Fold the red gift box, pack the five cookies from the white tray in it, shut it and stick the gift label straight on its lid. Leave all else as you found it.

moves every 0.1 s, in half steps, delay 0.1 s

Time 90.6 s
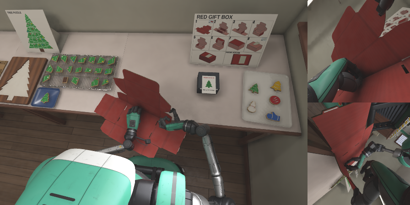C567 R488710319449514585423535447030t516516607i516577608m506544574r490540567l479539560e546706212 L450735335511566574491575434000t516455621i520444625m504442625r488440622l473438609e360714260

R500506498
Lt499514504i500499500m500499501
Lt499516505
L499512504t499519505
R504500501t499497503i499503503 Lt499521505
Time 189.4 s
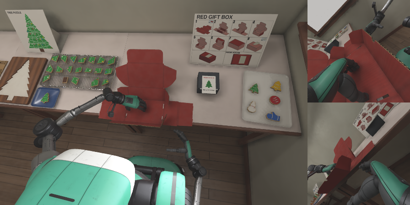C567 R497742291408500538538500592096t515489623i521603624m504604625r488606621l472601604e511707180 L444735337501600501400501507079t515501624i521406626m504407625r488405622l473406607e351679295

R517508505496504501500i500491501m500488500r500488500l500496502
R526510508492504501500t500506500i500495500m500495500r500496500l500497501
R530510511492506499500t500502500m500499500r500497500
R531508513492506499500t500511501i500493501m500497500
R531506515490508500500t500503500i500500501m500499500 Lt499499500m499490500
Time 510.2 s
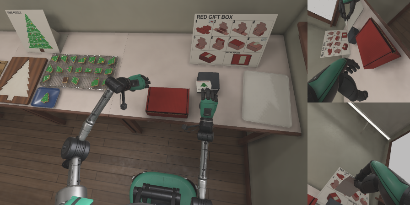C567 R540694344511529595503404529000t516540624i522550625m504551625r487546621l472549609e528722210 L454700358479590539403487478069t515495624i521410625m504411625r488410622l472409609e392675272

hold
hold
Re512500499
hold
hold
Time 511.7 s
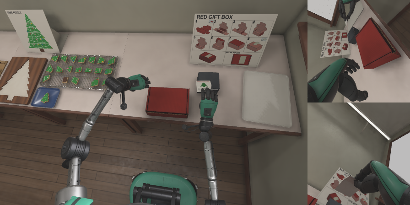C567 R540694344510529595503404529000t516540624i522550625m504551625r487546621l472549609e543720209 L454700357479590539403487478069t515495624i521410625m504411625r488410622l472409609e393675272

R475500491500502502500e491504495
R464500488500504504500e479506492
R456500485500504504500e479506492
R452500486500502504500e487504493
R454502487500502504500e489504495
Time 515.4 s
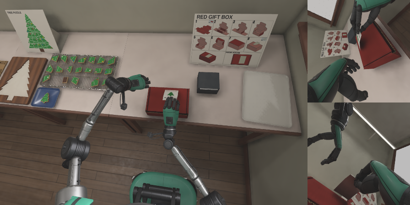C567 R496700337513529595498404529000t516540624i521550626m504551625r487546621l472549609e540719215 L455700357479590539403487478069t515495624i521410625m504411625r488410622l472409609e393675272

R502514500 L538502497496498498500
R502516498 L544502497494498499500
R500516496 L544502495496498500500
R499514492 L543504493496496500500
R499514490 L541506493496498498500
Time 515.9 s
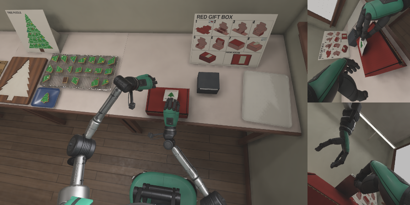C567 R496703336513529595498404529000t516540624i521550626m504551625r487546621l472549609e541719215 L464700357479591535404487476069t515495624i521410625m504411625r488410622l472409609e400674274

R501514492 L542506495496498498500
R501516492 L542508497496498498500
R499516492 L542510495496498498500
R497514494 L540512495
R500510496 L538512495
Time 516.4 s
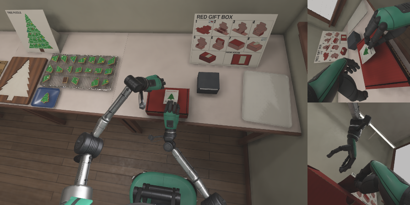C567 R496708334513529595498404529000t516540624i521550626m504551625r487546621l472549609e541719213 L476703355479593531404487475069t515495624i521410625m504411625r488410622l472409609e409674276

R500508496 L538514495
L538514495500500500500
L538516497
L530512498
Rt500516494 L520508498
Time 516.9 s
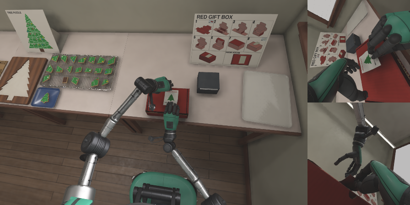C567 R496709334513529595498404529000t516540624i521550626m504551625r487546621l472549609e542719212 L487707354479593530404486475069t515495624i521410625m504411625r488410622l472409609e417674276

L510504497
hold
hold
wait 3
L498498498
hold
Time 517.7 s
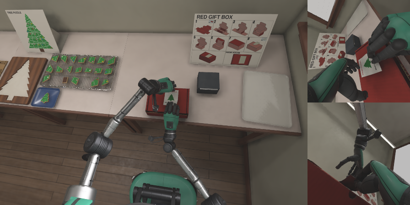C567 R496709334513529595498404529000t516540624i521550626m504551625r487546621l472549609e542719212 L488708354479593530404487475069t515495624i521410625m504411625r488410622l472409609e418674276

hold
hold
R500500498 L502500498
R500498496 L502502496500498500500e496496500
R499498494 L501504494
R501500492 L501504492
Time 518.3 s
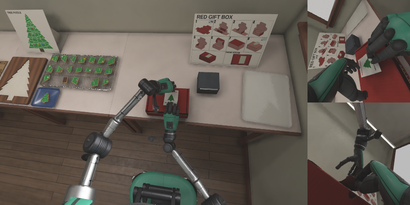C567 R496709333513529595498404529000t516540624i521550626m504551625r487546621l472549609e542719212 L488708353479593530404487474069t515495624i521410625m504411625r488410622l472409609e417674276

L501508492
R500500498 L502506496
L502506500
L502506500
L500506498
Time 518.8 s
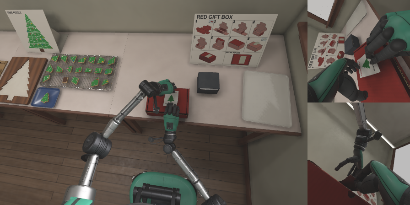C567 R496709332513529595498404529000t516540624i521550626m504551625r487546621l472549609e542719211 L489710352479593530404487474069t515495624i521410625m504411625r488410622l472409609e417675276

L500506498
L498506500
L500506500
L500506500
L500506500
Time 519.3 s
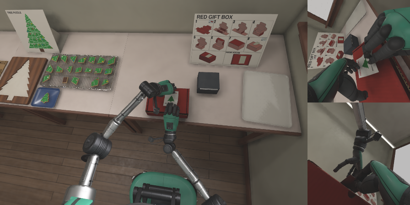C567 R496709332513529595498404529000t516540624i521551626m504551625r487546621l472549609e542719211 L489712352479593530404487474069t515495624i521411625m504411625r488410622l472409609e417676275

hold
L500500500
Li500499501
hold
hold
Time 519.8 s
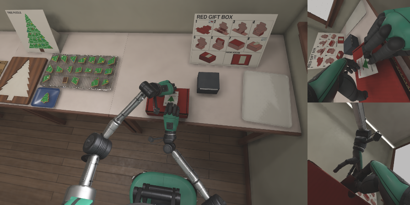C567 R496709332513529595498404529000t516540624i521551626m504551625r487546621l472549609e542719211 L489712352479593530404487474069t515495624i521411626m504411625r488410622l472409609e417676275

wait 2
Rt500513495i499490496 L498502500
Rt500505498i500496498m500499499 L498504500498500500500i500498499
Rt500499500i500501500m500501500
Rt500499500i500501500r500501500l500501500
R500498496t500498500i500502500m500502500r500503500l500503500
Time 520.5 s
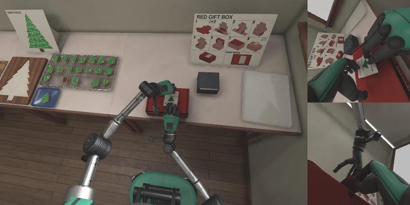C567 R496709332513529595498404529000t516539624i521552626m504552625r487546621l472550609e542719211 L489712352480593530404487474069t515495624i521411625m504411625r488410622l472409609e417676275

R501498490t500498500i500502500m500503500r500504500l500504500
R500496480t500496500i500505500m500505500r500506500l500505500
R497496472t499492499i500510500m500509500r500513501l500512500
R496496468t499492499r500512501l500510500
R496498468t499493500l500508500
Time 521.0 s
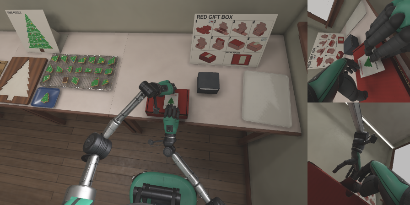C567 R495709327513529595498404529016t515530624i521561626m504560625r487559621l472561609e543720207 L489712352480593530404487474070t515495624i521410625m504411625r488410622l472409609e417676275

R498500470t500496500 Li500501500
R499502472t500498500r500501500 Li500501501
R499504474498496502500
R497508476497492504500t500501500
R497514478495490505500 Li501501500
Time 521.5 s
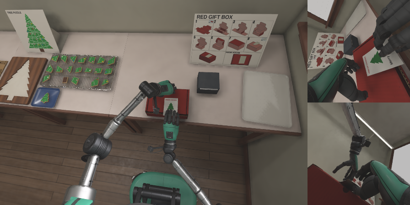C567 R495710319510530595499405531021t515526624i521563626m504562625r487562621l472564609e546720201 L489712352480593530404487474069t515495624i521410626m504411625r488410622l472409609e417676275

R497520478495488505500t500502501i500499500
R498524482495488505500
R498526484495490505500t500502500
R499526490494492503500t500502500
R499526494494492503500 Li500499500
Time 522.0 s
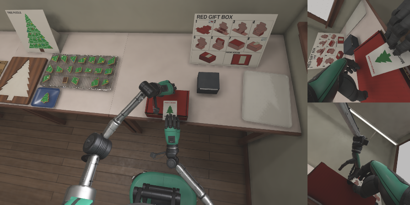C567 R494716315500535594499406535018t515529624i521562626m504562625r487562621l472564609e550719197 L489712352480593530404487474068t515495624i521412626m504411625r488410622l472409609e417676275

R500528500494494503500e513494505
R503526506494498501500t500500499
R503524512494498499500t500501500 Li500499500
R502530514m500498500
R502534518494498501500i500497499
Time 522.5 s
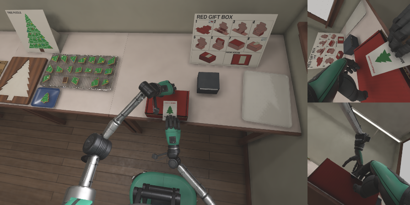C567 R494721316497538593498407538022t515531624i521567627m504567626r487565622l472564609e552718198 L489712351479593530404487474069t515495624i521411625m504411625r488410622l472409609e417676275

R502534518m500493499
Ri500491498m500490498 L500502504500500500500
R499530510492500499500i500490497m500488497r501493499
Ri499488497m500486497r501492498 L501504506
Ri499487497m500485496r501491498
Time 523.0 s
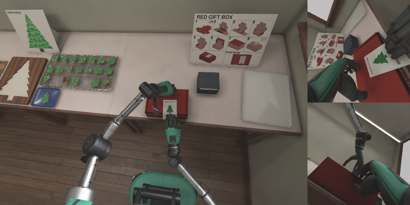C567 R494721317497537593498407537024t515531625i521569626m504570627r487568623l472564609e552718199 L489712351479593530404487474069t515495624i521411626m504411625r488410622l472409609e417676275

R501530510i499486497m500484496r501491498
R501528508i500485497m501483495r501490498
R501526508i500484496m501482494r501490497
R500522504i500484496m501482494r501490497
R500518502i499484495m500482493 Li499500500
R500514500m500482493
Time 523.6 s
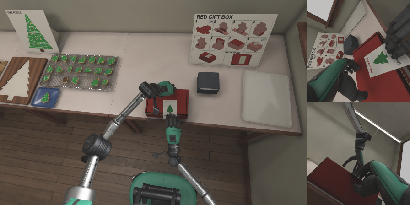C567 R494720317497538593498407538020t515531625i521565626m504567627r488564622l472564609e552718199 L489712351480593530404487474069t515495624i521411625m504411625r488410622l472409609e417676275

R500510500i499485495m500482493r500492497
R500506500m501483493r500494498 Li500499500
R502502500
R502500498500500502500i500491497m502487493r500499500
R502500496506500501500i500494498r500502501
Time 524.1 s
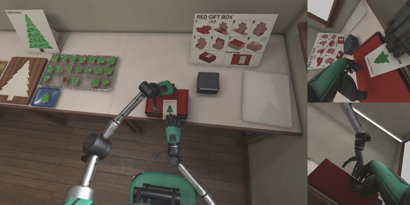C567 R494718317497539592498408539011t515531625i521556624m504558624r488556620l472564609e552718199 L489712351480593530404487474069t515495624i521411625m504411625r488410622l472409609e417676275

R503498496508500501500i500497499m501492495r500506502
R503496496510502501500i500500499m500496498
R504494498508502501500i500504501m499500500r500504501
R502494498506500501500i500509503m499507504
R502498498504500500500i500508503m499511505
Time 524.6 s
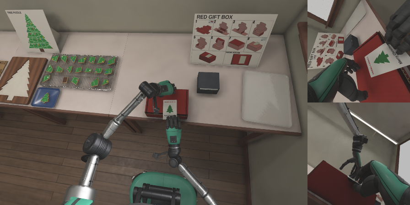C567 R495717316497532595499405532007t515531625i521555623m504551621r488562622l472564609e553718199 L489712351480593530404487474069t515495624i521411625m504411625r488410622l472409609e417676275

Rm500509504 Li501498499
Ri500502501m500506502
Ri500501500
hold
Li500499501
Rt500506500i500495500m500495500r500495500l500495500
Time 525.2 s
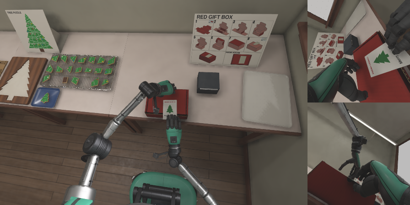C567 R495717316497531595499405531016t515531625i521562625m504562625r488563622l472564609e553718199 L489712352480593530404487474069t515495624i521411625m504411625r488410622l472409609e417676275

R498502496i500496500
Rt500506500i500495500m500495500r500495500l500495500
Rt500506500i500495500m500495500r500495500l501495500 Li501498500
Rt500505500i500495500m500495500r500495500l501495500
Rt500505500i500495500m500494500r500494500l500495500
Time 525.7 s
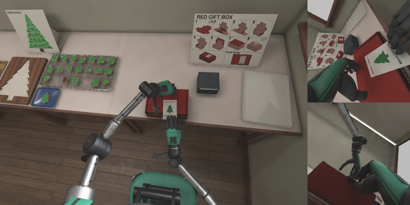C567 R495717315497531595499405531000t515539625i521555626m504555626r488555622l473556609e553718199 L489712352480593530404487474069t515495624i521411626m504411625r488410622l472409609e417676275

Rt500504498i500499499m500499499r500494500l500495500
Rt501508497i500497498m500499498l500496500
Rt501510496m500499498r500498499
Rr500497499
hold
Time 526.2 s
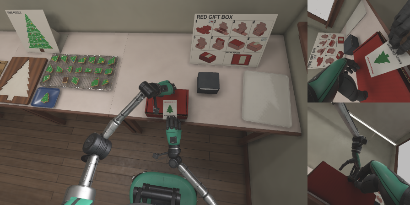C567 R495717316497531595499405531000t515540624i521553625m504554625r487552622l472551609e553718199 L489712352480593530404488474069t515495624i521411626m504411625r488410622l472409609e417676275

Rt501508498r501497499
Rr501496498
hold
R500498500
R500494500m500499500
R500492502
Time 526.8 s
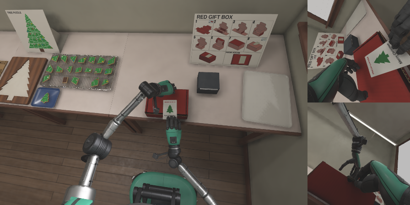C567 R495716315497531595499405531000t515541625i521553625m504554625r487551622l472551609e553718199 L489712352480593530404488474069t515495624i521411626m504411625r488410622l472409609e417676275

R500492502
R500490502 Li500498499
R500490504
R500492504i499497499
R500490504
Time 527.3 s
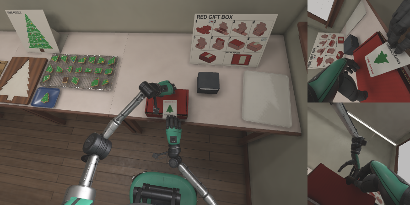C567 R495714316497531595499405531000t515542624i521554625m504554625r488549621l472551609e553718199 L489712352480593530404487474069t515495624i521410625m504411625r488410622l472409609e417676275

R502490504r500499500
R503490506 Li501499501
R503490506
R501490506 Li501500501
R501492506
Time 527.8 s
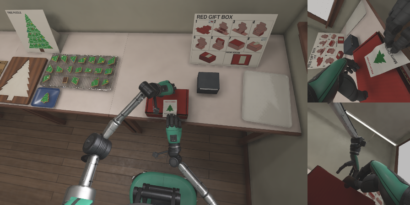C567 R495711317497531595499405531000t515542624i520554625m504554625r488548621l472551609e553718199 L489712352480593530404487474070t515495624i521410626m504411625r488410622l472409609e417676275

R500492504 Li501500500
R500494504
R500496504 Li501500500
hold
Rt500506497
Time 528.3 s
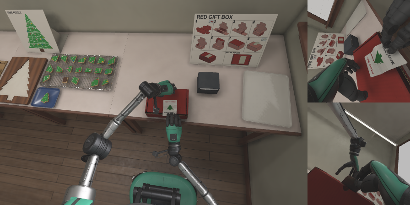C567 R495710318497531595499405531000t515542624i520554625m504554625r488548621l472551609e552718200 L489712352480593530404488474069t515495624i521410626m504411625r488410622l472409609e417676275

hold
hold
hold
Li501501500
R500498500
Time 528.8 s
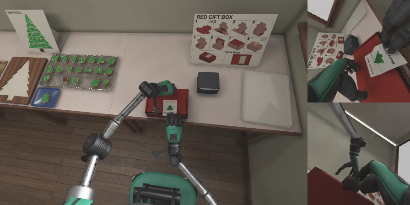C567 R495710318497531595499405531000t515542624i520554625m504554625r488548621l472551609e552718200 L489712352480593530404488474069t515495624i521410625m504411625r488410622l472409609e417676275

R500494502
R500492504
R500490504
R500488504e503498508
R500488504
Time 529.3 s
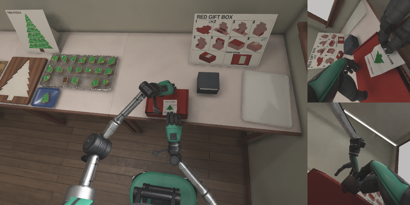C567 R495708319497531595499405531000t515542624i520554625m504554625r488548621l472551609e552718200 L489712352480593530404488474069t515495624i521410625m504411625r488410622l472409609e417676275

R500488504
R498488504t499506498m500498499
R498486504
R500486504 L498502500
R500488504
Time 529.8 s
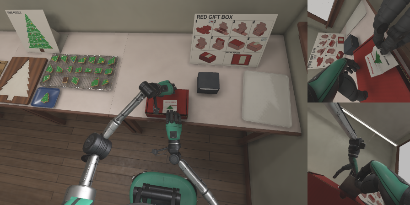C567 R495705320497531595499405531000t514541624i520554625m504554625r488548621l472551609e552718202 L489712352480593530404488474069t515495624i522411625m504411625r488410622l472409609e417676275

R500488502
R500488502
R500500500 L500500500500500500500
R500506498
R500504496 Li500499500
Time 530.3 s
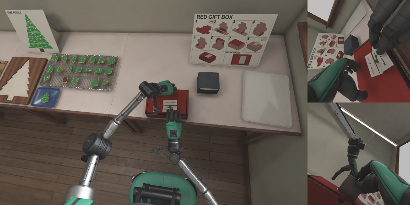C567 R495704321497531595499405531000t514542624i520554625m504554625r488548621l472551609e552718202 L489712352480593530404488474069t515495624i522412625m504411625r488410622l472409609e416676275

hold
hold
hold
R500498500 L498492502i499498500
R500498500498500500500t501510497i500493498m501497499r500499500 L498484504
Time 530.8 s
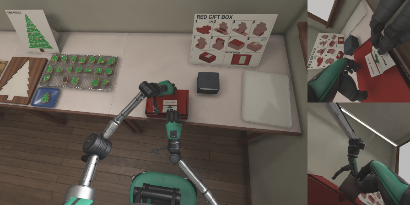C567 R495704320497531595499405531000t514542624i520554625m504554625r488548621l472551609e552718202 L489712352480593530404488474069t515495624i521411625m504411625r488410622l472409609e417676275

R500498502t501515495i500491497m501496498r500499499 L494480503i499499500
R500498502496500500500 L486482500i500501500
R500496502496500500500i499491496 L469486496
R500496502496500500500i499490496m500495498 L457490493
L448496490
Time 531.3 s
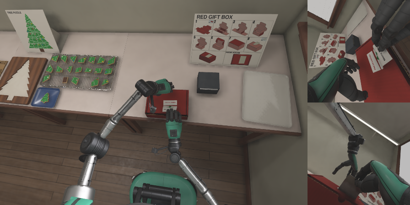C567 R495704321497534594499406534000t514543624i520554625m504554625r488547620l472551609e551718202 L483708351480593530404488474069t515495624i521411625m504411625r488410622l472409609e411676275

R500498502496500498500 L448498490
R500496502 L455498491
R500496502496500500500 L461496491
R500498502 L469498480
R500498502496500500500 L476502467
